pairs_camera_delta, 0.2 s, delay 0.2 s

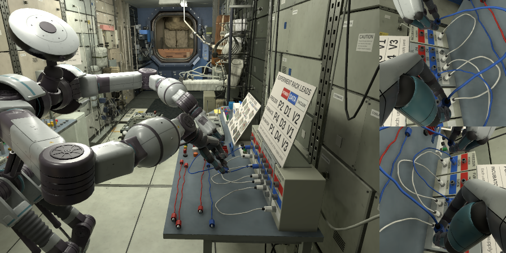R 136 164 1052, 57 82 -6, 48 -27 83, 4, tips 24 42 153, 24 75 156, 9 56 79. L 146 78 1288, 60 64 47, -36 -31 88, 4, tips 21 -41 153, 24 -74 155, 9 -56 79. Base. Camera 653, -1 -95 -32

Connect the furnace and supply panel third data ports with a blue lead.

R: position x=+74 y=+16 z=+22 rotation rx=+0.3 ry=-16.3 rz=-5.7 grip=-4 thumb thumb_x=+4 thumb_y=+27 thumb_z=-10 index index_x=+5 index_y=-27 index_z=-10 middle middle_x=+0 middle_y=-1 middle_z=+0 | L: position x=+73 y=+33 z=-15 rotation rx=-0.3 ry=+14.4 rz=+5.1 grip=-4 thumb thumb_x=+3 thumb_y=-25 thumb_z=-9 index index_x=+4 index_y=+25 index_z=-10 middle middle_x=+0 middle_y=+0 middle_z=+0 | base forward=+0 left=+0 turn_left=+0.0
